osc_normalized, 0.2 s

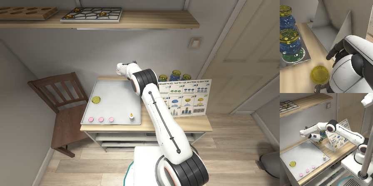R 703 94 72, 33 -32 -89, -67 -74 2, 59, tips 21 12 176, 21 121 178, 9 62 105, -14 57 94, -30 56 85. Base. Head 0 50. Camera 19 158 828, 64 0 -77, 0 -100 0

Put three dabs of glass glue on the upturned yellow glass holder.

[-0.026, 0.086, 0.024, 0.027, 0.087, 0.182, 0.13, 0.000, 0.000, 0.000, 0.000, 0.000, 0.000, 0.000, 0.000, 0.000, 0.000, 0.000, 0.000, 0.000, 0.000, 0.000, 0.000, 0.000, 0.000, 0.000, 0.000]
